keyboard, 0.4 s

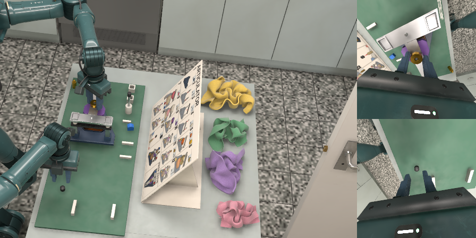R -219 1470 1022, 0 100 0, 100 0 -5, 32. L -142 1410 1294, 1 100 -1, -77 1 64, 33. Base. Camera 1543, 8 75 66, 99 -10 0

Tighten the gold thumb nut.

L> a2 f5 w1 i1 q4 j1
